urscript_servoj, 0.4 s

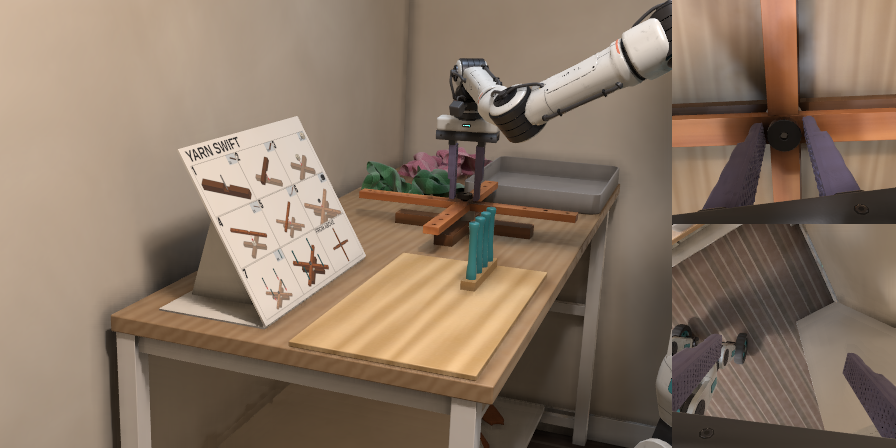R joints -10 121 23 98 122 -95 19, 386 -421 386, 0 0 -100, 0 -100 0, 128. L joints 55 24 -43 66 48 -101 157, 572 242 79, 0 0 -100, 74 67 0, 41. Torso joints 405. Base. Camera -950 1469 512, 83 -49 -25, -51 -86 2
servoj([-0.1824, 2.1148, 0.3952, 1.7190, 2.1284, -1.6510, 0.3304]) # right
rq_move(0) # right
servoj([0.9595, 0.4103, -0.7496, 1.1472, 0.8363, -1.7605, 2.7355]) # left
rq_move(174) # left
set_torso([0.405])
set_base([0.000, 0.000, 0.0000])

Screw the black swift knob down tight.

servoj([0.9616, 0.4071, -0.7545, 1.1473, 0.8293, -1.7600, 2.7401]) # left
rq_move(210) # left
